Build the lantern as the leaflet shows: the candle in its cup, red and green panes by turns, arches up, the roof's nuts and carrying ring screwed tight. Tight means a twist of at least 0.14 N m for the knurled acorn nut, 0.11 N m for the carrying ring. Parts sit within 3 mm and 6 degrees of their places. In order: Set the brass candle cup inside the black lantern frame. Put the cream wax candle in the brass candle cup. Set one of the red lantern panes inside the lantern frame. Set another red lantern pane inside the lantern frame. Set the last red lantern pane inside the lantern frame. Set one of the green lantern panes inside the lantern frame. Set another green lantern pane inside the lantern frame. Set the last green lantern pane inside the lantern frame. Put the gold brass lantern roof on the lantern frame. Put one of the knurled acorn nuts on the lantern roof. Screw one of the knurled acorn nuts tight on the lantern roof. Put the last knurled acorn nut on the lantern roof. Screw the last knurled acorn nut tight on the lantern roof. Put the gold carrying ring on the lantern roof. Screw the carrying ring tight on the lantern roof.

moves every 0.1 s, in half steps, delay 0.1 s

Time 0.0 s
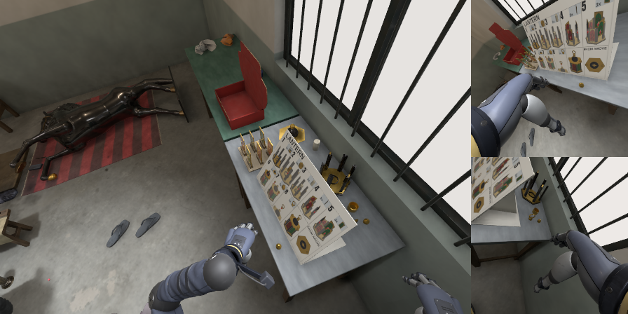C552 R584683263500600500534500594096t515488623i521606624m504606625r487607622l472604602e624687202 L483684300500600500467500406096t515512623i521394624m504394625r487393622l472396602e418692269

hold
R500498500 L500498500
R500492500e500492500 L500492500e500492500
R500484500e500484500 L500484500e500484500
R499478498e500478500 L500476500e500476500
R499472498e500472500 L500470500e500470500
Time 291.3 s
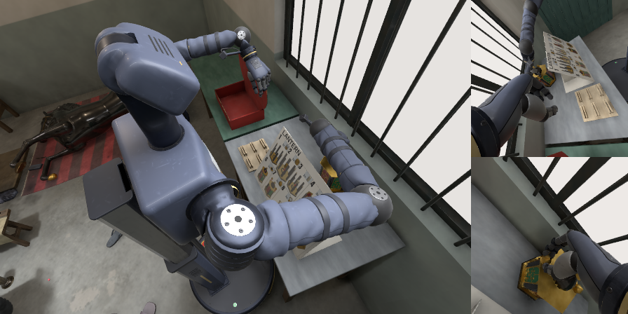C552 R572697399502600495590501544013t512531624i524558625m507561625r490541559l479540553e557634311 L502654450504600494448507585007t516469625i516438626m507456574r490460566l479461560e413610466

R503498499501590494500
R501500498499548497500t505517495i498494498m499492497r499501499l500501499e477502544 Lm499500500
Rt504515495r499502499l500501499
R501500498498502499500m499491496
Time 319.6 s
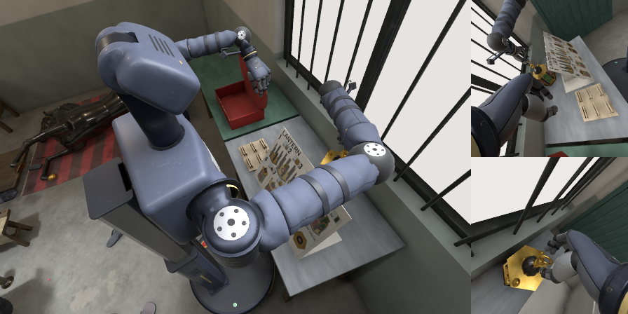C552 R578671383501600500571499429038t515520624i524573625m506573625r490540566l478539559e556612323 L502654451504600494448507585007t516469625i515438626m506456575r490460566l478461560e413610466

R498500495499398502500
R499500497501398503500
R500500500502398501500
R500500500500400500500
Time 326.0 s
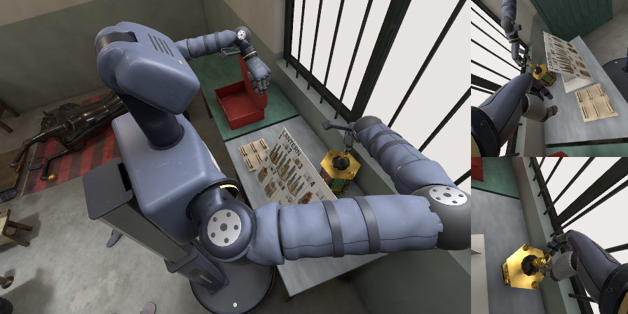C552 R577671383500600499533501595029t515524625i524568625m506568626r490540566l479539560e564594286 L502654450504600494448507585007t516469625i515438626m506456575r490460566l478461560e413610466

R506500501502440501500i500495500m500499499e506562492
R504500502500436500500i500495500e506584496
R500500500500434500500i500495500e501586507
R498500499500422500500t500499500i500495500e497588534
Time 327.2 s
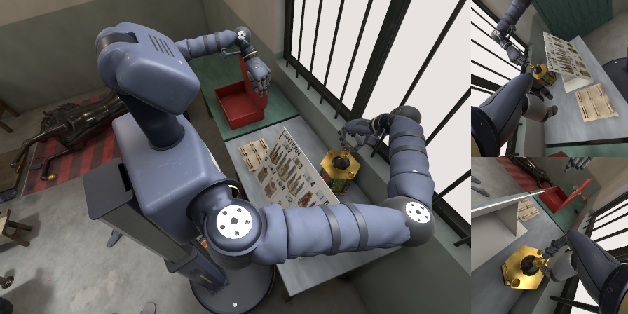C552 R578671383500600499447501585018t515526624i523552625m506565625r490540565l479539559e564619293 L502654450504600494448507585007t516469625i515438626m506456575r490460566l478461560e413610466

R500498500500586500500t501510498i499496499m500497499r500500497l501500497
R499500502500578500500t502511497i499495498m500497499r500500497l500500497
R498500504503576499500t502512497i498494498m500496499
R498500504502576501500t501506499i499497499m500499500r500500497l500500498e500488487
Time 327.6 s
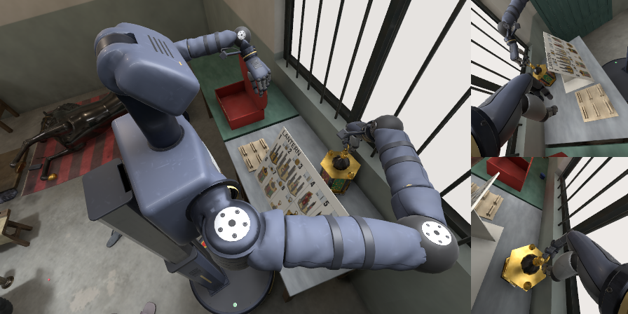C552 R578671382500600499506501600013t514529623i524552625m506561623r490540561l479539555e564614282 L502654450504600494449507585007t516469625i515438626m506456575r490460566l478461560e413610466

R499500502500576500500t501504500i499499500m500502501r500501498l500501499
R501500503500578500500
R503500504500588500500t502504499r500501501l500501501
R503502504500598500500e501506554
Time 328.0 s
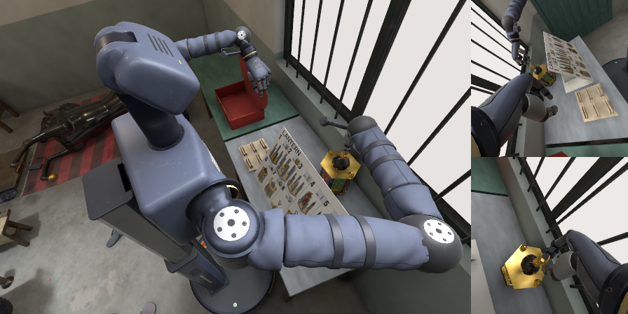C552 R578671382500600500558500581014t513528624i523552625m506562624r490541559l479540554e565612281 L502654450504600494449507585007t516469625i515438626m506456575r490460566l478461560e413610466

R503502504498606499500
R505500504498610499500e494508592
R505500504498614499500
R504502502498614499500e480516603
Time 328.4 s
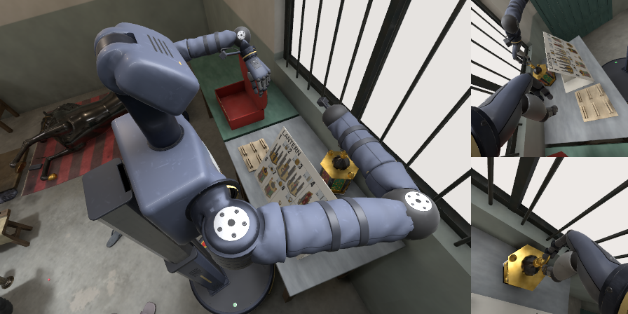C552 R578671383499600501598501518015t513526624i523551625m506562624r490541560l479540555e564614295 L502654450504600494448507585007t516469625i515438626m506456575r490460566l478461560e413610466

R502502501498614499500e474502607
R502502501496614500500e469476605
R503502499496614500500e464456600
R503502499497608501500t503508499i500497499m500498500r500500501l500500501e462462590
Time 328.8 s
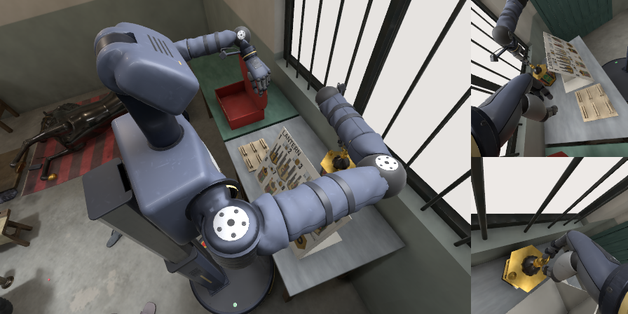C552 R577671383500600501580500440015t512527624i523551625m506562624r490541561l479540555e559613316 L502653450504600494448507585007t516469625i515438626m506456575r490460566l478461560e413610466

R503500499497570501500
Rt503507499i500498500
R504502495499502502500t503502500i501505501m500501500r500500501l501499501
R504502495500494500500t503496500i503516502m500507500r500499503l500500502
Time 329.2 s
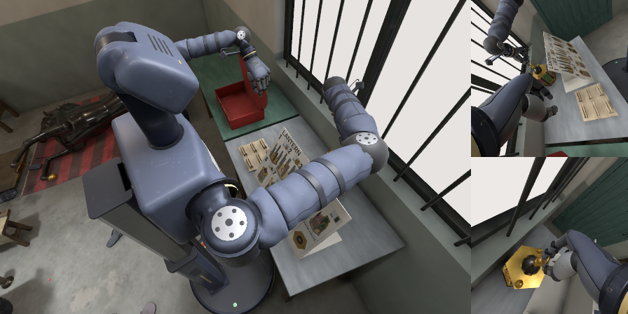C552 R577671383500600500550500413013t512528624i523550625m506562625r490541561l478540556e554609328 L501654451504600494448507585007t516469625i515438626m506456575r490460566l478461560e413610466

Rt503493501i502519501m500510501r500498503l500500502
Rt503493501i500518500m501510501r500499503l500500502
Rt502495500
Rt500498500i499505500m500502500
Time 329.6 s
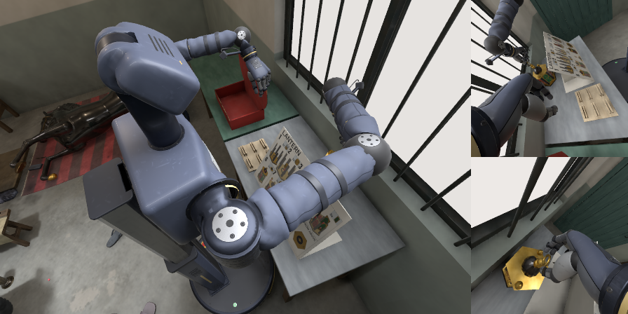C552 R578671383501600500552500414036t515521625i525570626m506573625r491540565l478540558e555609327 L502654450504600494448507585007t516469625i515438626m506456575r490460566l478461560e413610466

Rl500499501
hold
R496500498t500501500
hold
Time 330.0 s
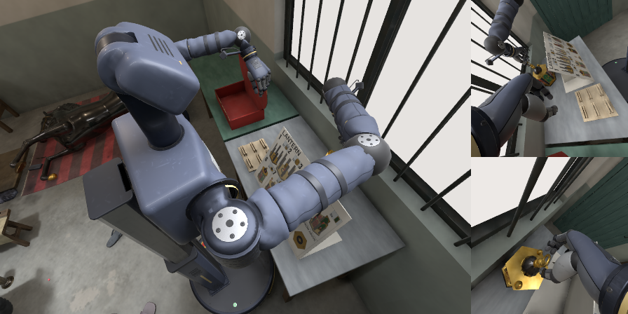C552 R578671383500600500552500414039t515520625i524573626m506574625r491540566l478539559e555609327 L502654450504600494448507585007t516469625i515438626m506456575r490460566l478461560e413610466

hold
hold
R497498496500462500500
R497500496500422500500t500505500i500495500m500496500e526470446
R498500495500406500500i500494500m500495500
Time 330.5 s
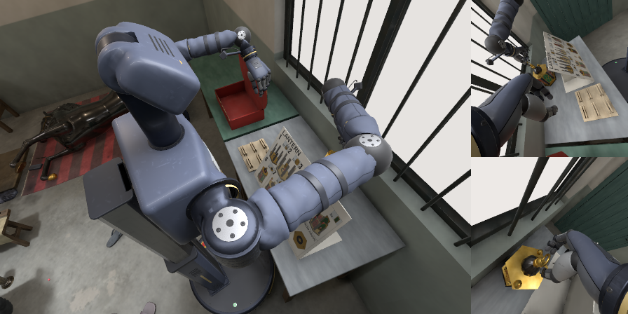C552 R578671383500600500554500416038t515520625i524573626m506574625r491540566l478539559e556608325 L502654450504600494448507585007t516469625i515438626m506456575r490460566l478461560e413610466

R498500495499406502500t500505500i500494500m500495500
R498498499499408502500t500505500i500494500m500495500e523474427
R500500500500408500500t500504500i500494500m500495500
R499498502502406501500t500504500i500494500m500495500
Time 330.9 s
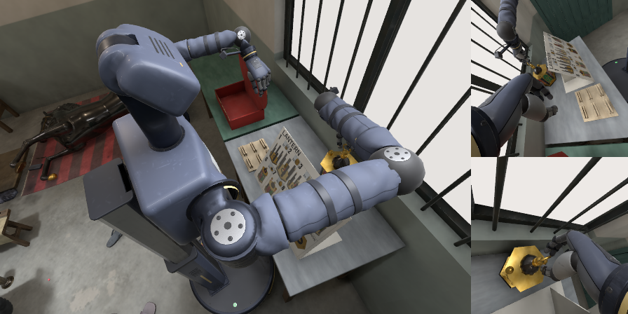C552 R577672382500600499597500477025t515526625i524566626m506568625r491540566l478539559e561602311 L502653450504600494448507585007t516469625i515438626m506456575r490460566l478461560e413611466

R500500500502412501500t500504500i500494500m500495500e513490420
R501498498500446500500t500505500i500494500m500494500
R501498498500480500500t500505500i499493500m500494500
R499500502t500505500i499493500m500497500
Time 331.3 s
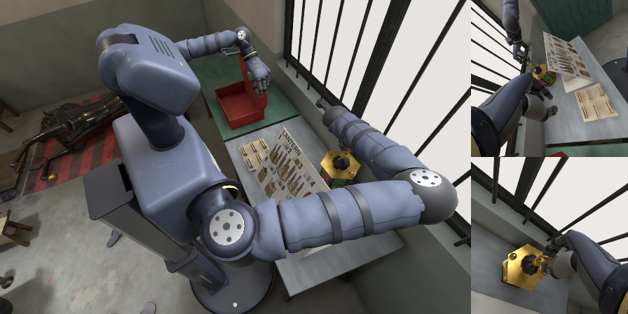C552 R577671382500600499594500534013t515532625i524558626m506561626r491540566l478539559e564599297 L502654450504600494448507585007t516469625i515438626m506456575r490460566l478461560e413611466

R499502502502508501500t499505500i500498499m500500499
R498502499502542501500t499505500
R498500499500576500500t500505500e490510568
R499500502500594500500t500505500
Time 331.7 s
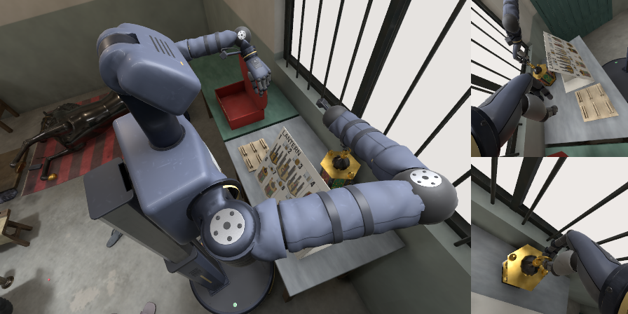C552 R578671382500600500597500525005t515538625i524555626m506561626r491540566l478539559e564600298 L502654450504600494448507585007t516469625i515438626m506456575r490460566l478461560e413611466

R499500502500598500500t500503499i499498500m500497499e480514581
R498500499498598499500t502510496i498494498m500493497r499501498l501501499
R500500500498598499500t503516493i498491497m499489496r500500497l501501497
R498500499500598500500t503518492i498492497m499489496r500500497
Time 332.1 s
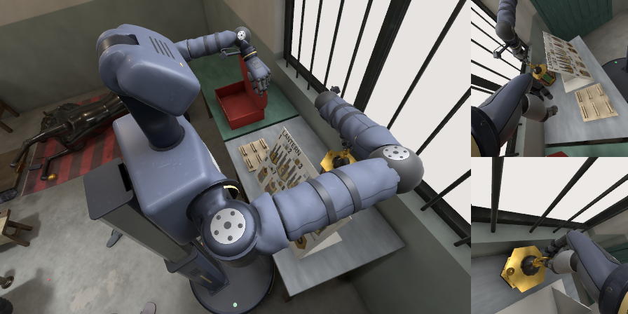C552 R577671382500600500590500457002t515541624i523553625m507561626r490540565l479539559e560603315 L502654451504600494448507585007t516469625i515438626m506456575r490460566l478461560e413611466

R498498499500592500500t503518492i498492497r500500497l501500498e471516562
R498498499498558499500r500500497l500500498
R499496497498522499500t501514495i499494498m500494498r500500498
R499496497500500500500t500505498i500498499m500498499r500500501l500500501
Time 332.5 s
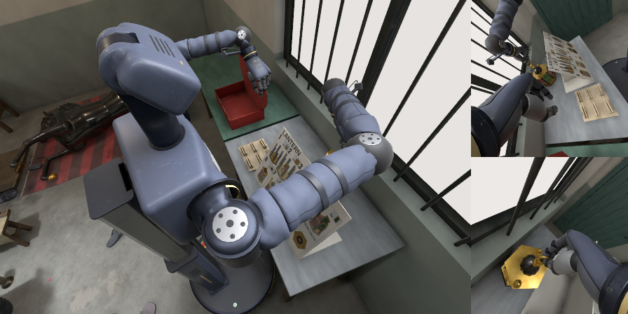C552 R577672382500600500550500414000t515542624i522552625m506559625r490540561l479540556e555608327 L502654451504600494448507585007t516469625i515438626m506456575r490460566l478461560e413610466

R499496497500494500500t500499500i500501500m500501500
R499498497500494500500t500498500i500502500m500502500
Rt500498500i500503500m500504500
Rt500497500i500504500m500505500
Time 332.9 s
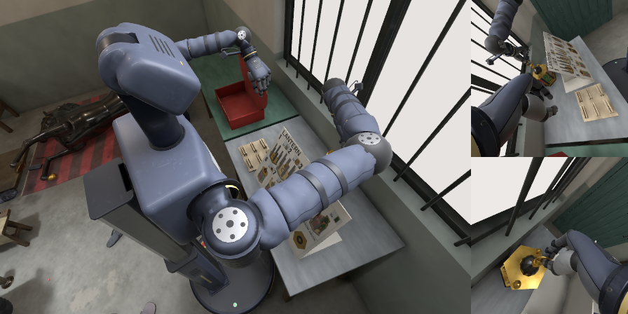C552 R577672382500600499551499414003t515539624i523554625m506560625r490540562l479540556e555608327 L502654450504600494448507585007t516469625i515438626m506456575r490460566l478461560e413610466

Rt500486500i500514500m500512500r500500502l500500501
Rt500483500i500517500m500513500l500500502
Ri501514500m500508500r500500502
R502500501m500502500r500500502
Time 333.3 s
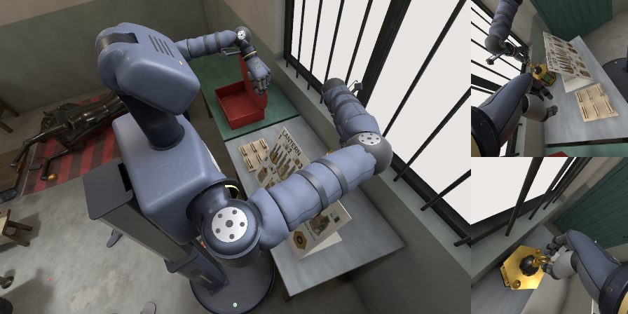C552 R577671382500600499552499414027t515527624i523566625m506571625r490540564l479540558e555608327 L502654450504600494448507585007t516469625i515438626m506456575r490460566l478461560e413610466

R502500501l500499501
hold
hold
hold
R502500501500456500500
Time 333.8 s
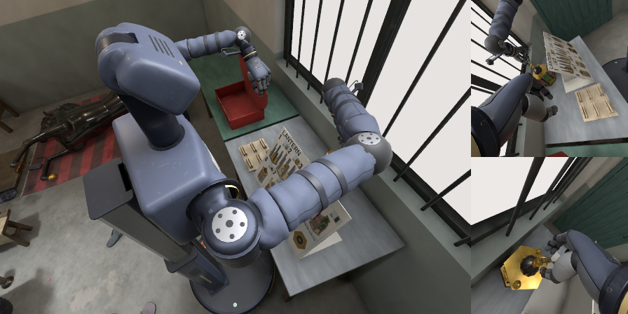C552 R577671382500600499552499414038t515521624i524573625m506573625r490540566l478539559e555608327 L502654450504600494448507585007t516469625i515438626m506456575r490460566l478461560e413610466

R504500502502410501500e527466442
R504498497502392501500
R502498496500392500500
R499500497500392500500e525472414
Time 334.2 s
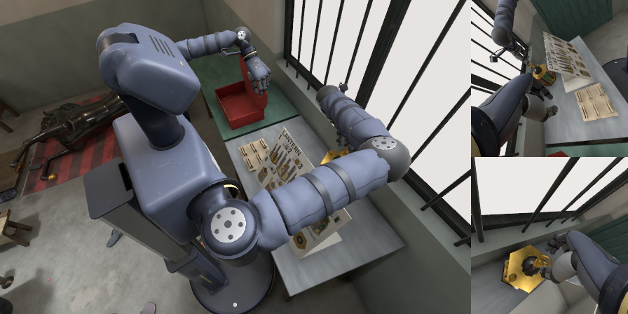C552 R578672383500600500587500451038t515521624i524573625m506573625r490540566l478539559e559603317 L502654451504600494448507585007t516469625i515438626m506456575r490460566l478461560e413611466

R500500500500392500500
R500500500500394500500
R501500498502394501500e511494410
R501500498501394503500
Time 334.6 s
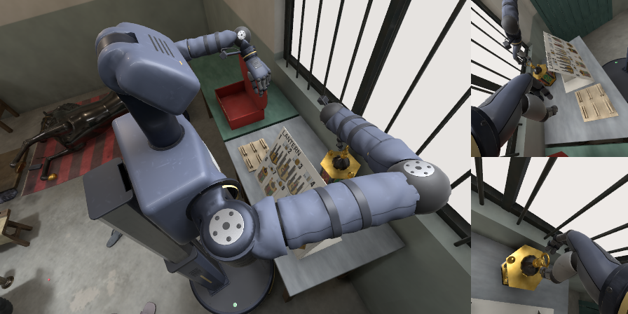C552 R578672383500600499596500529038t515521624i524573625m506573625r490540566l478539559e564599299 L502654450504600494448507585007t516469625i515438626m506456575r490460566l478461560e413610466

R501500498501398503500t500503500i500498500m500497500e500484438
R501500498502414501500t500505500i500496500m500496500e496472465
R504496502502432501500m500496500
R503498504502440501500t500504500i500496500m500501500
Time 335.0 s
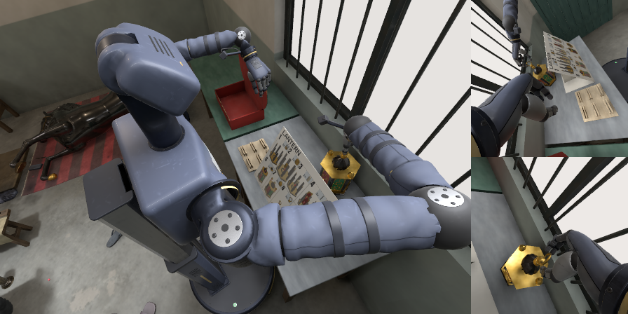C552 R577672382500600499558501582035t515522624i524572625m506572625r490540566l478539559e564595286 L502654450504600494448507585007t516469625i515438626m506456575r490460566l478461560e413610466

R502498501502442501500t500503500i500496500m500501500
R503498499502442501500t500503500i500496500
R503500499500440500500t500503500i500496500e506570492 Le502500501
R500500500500438500500t500503500i500496500e503586499 Le500498500
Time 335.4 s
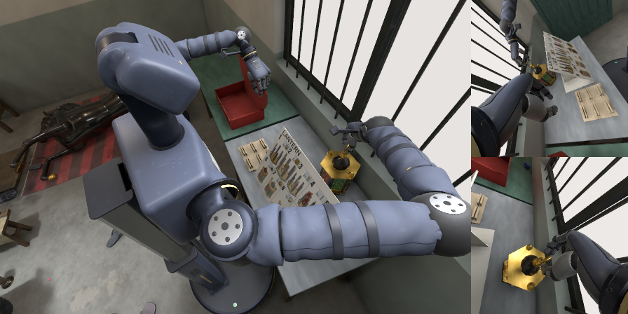C552 R578671383500600499512501599027t515527624i524566625m506572625r490540566l478539559e564599284 L502654450504600494448507585007t516469625i515438626m506456575r490460566l478461560e413610466

R501502498500428500500t500503500i500496500e500588520
R500500500500414500500t499503500i500496500
R497502501502422501500t499503500i500496500
R497498501502458501500t500503500i500496500
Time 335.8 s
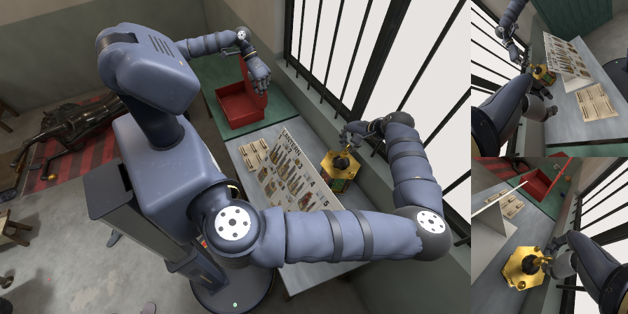C552 R578672382500600499460501591021t515531624i524561625m506572625r490540566l478539559e564615288 L502654450504600494448507585007t516469625i515438626m506456575r490460566l478461560e413610466

R498500499500488500500t500503500i500496500
Rt500503500i500495500
R501500498501516498500t500503500i500495500
R502500501498552499500t500503500i500495500
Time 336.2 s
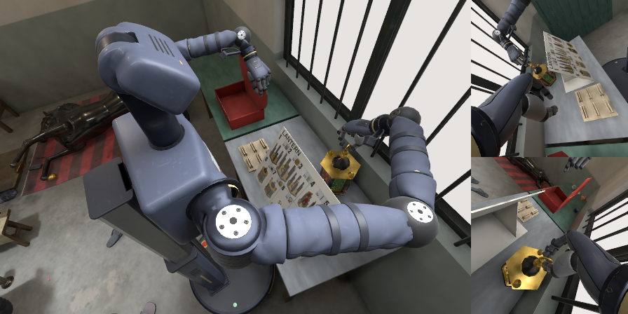C552 R577671383499600500443500582014t515534624i524556625m506572625r490540566l478539559e564617292 L502654450504600494448507585007t516469625i515438626m506456575r490460566l478461560e413610466

R502500501498578499500t500504500i500498500
R500498500501582498500i499501500
R498498499501574498500t500504500e501462470
R496498498502570501500t500502500i500501500
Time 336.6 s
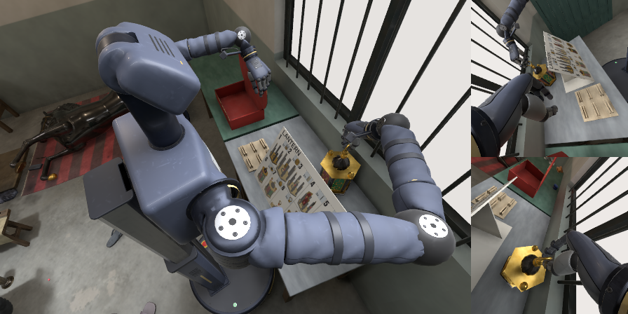C552 R578672383501600499487501599009t515538624i524553626m506572625r490540566l478539559e565613283 L502654450504600494448507585007t516469625i515438626m506456575r490460566l478461560e413610466

R497500501502570501500t501503498i500496499m500498499
R497500501500572500500t502510496i499493498m500495499r500501498l501501498
R498500504500574500500t504517493i498490496m500491497r500500497
R498498504500582500500t504518493i497490496m500491497l501501497
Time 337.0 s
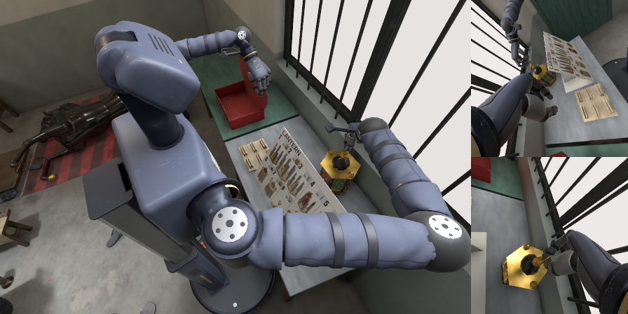C552 R578672382500600499538500593006t513540624i524552625m506570625r490540565l479539559e565607281 L502654450504600494449507585007t516469625i515438626m506456575r490460566l478461560e413610466

R498498504500590500500i498492497r500500497
R498496504500598500500r500500497l500500498
R499496502500606500500l500500498e496504584
R499496502498610499500r500500497l500500498
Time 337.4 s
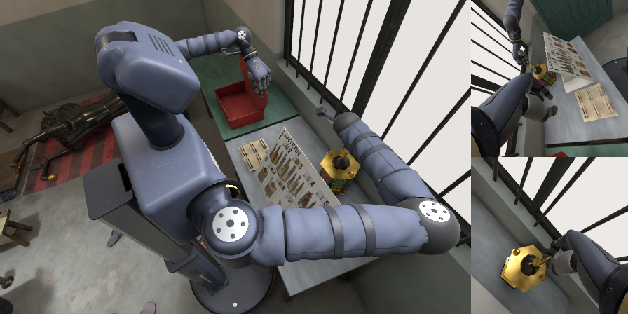C552 R578672382499600500586500552000t512543622i523549625m506567624r491540561l479540556e565609289 L502654450504600494449507585007t516469625i515438626m506456575r490460566l478461560e413610466

R498496504498610499500l500501498
R498498504498612499500e477518602
R499498502497612501500r499501498l500501498e471504599
R501498503497612501500e466486597
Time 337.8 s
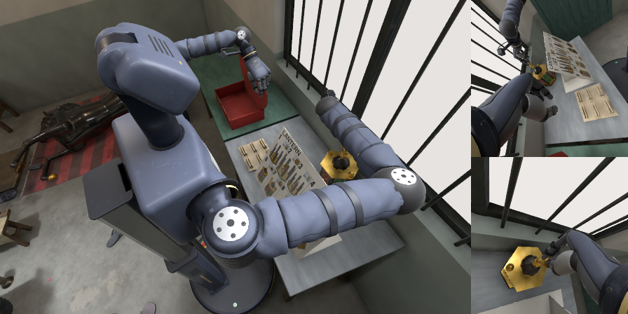C552 R578672382500600501599500484000t510543622i523548624m506567624r491540559l479541553e562612309 L502654450504600494448507585007t516469625i515438626m506456575r490460566l478461560e413610466

R501498503497612501500e461474592
R502496501497588501500r500501499l500501499e467476571
R502496501499544502500
R503498499499510502500t507511496i499497498m500495499r500501500
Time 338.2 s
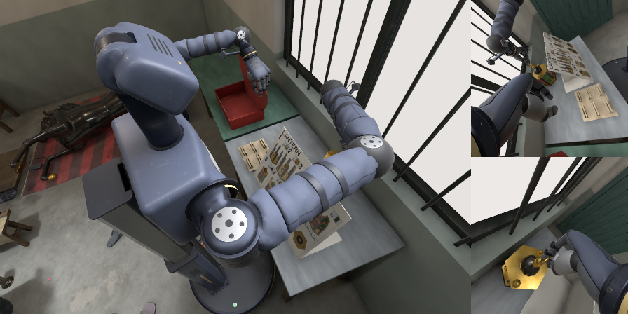C552 R577672382501600500553500415000t510544622i523548624m506567624r490541557l478542552e555608326 L501654451504600494448507585007t516469625i515438626m506456575r490460566l478461560e413610466

R503498499499496502500t506497500i501508501m500499500r500499502l501498502
R503496499500494500500t506482502i501523503m500505501r500499506l501497505
Rt505478502i502521502m500506501l501498507
Rt505478501i499516500m500506501l500499506
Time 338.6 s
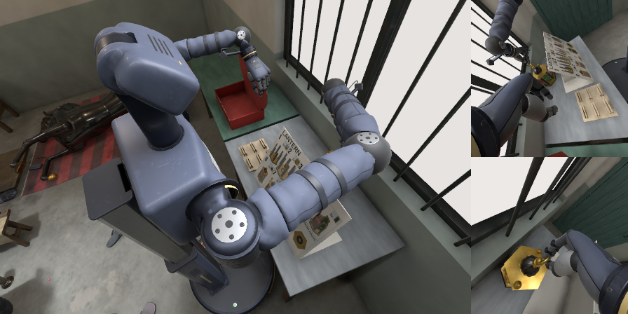C552 R577672382501600500551499414004t510541622i524552624m506567624r490541558l479541552e555607327 L502654450504600494448507585007t516469625i515438626m506456575r490460566l478461560e413610466

Rt504485500i499507499r500500502
Rt501496500r500500502
Rt499502501r500500502
Rr500500502
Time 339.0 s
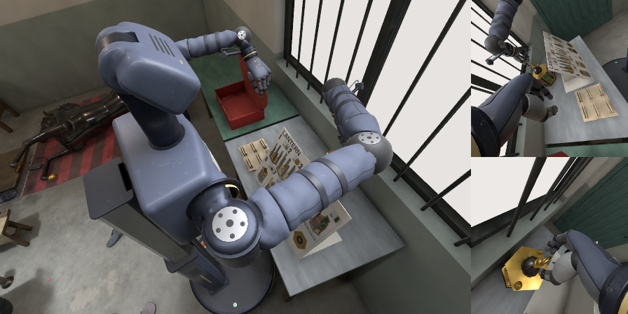C552 R578671382501600500552499414041t516517624i524573625m506573625r490541563l479539559e555607327 L502654451504600494448507585007t516469625i515438626m506456575r490460566l478461560e413610466

R496500498
Rt500501500
hold
hold
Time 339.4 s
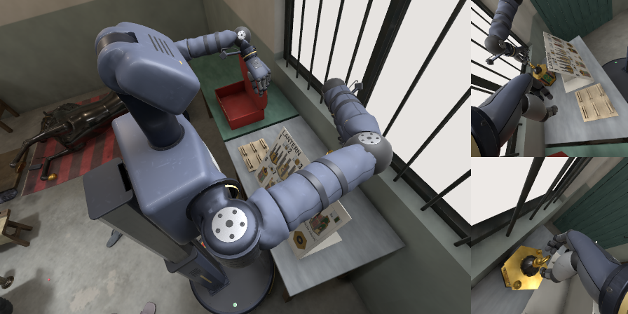C552 R577671382501600500552500414038t515520625i524573625m506574625r490540566l479539559e555607327 L502654450504600494448507585007t516469625i515438626m506456575r490460566l478461560e413610466

R498500499499466502500t500498500i500502500m500502500
R500500500499430502500e520472457
R501498498500416500500
R499498497500416500500
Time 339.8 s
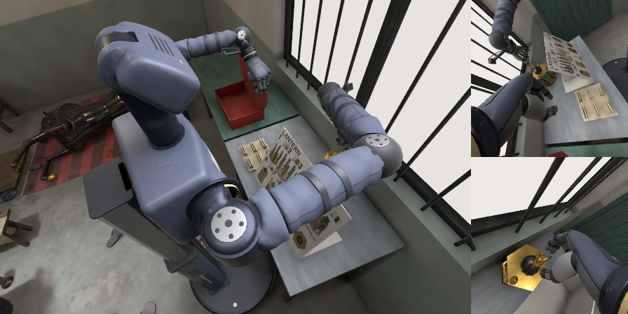C552 R577672382500600499576500436041t515519625i524575625m506575625r490540566l479539559e557605323 L502654451504600494448507585007t516469625i515438626m506456575r490460566l478461560e413610466

R498498499502416501500
R500498500502422501500e518476438
R500498500500452500500
R500500500500482500500
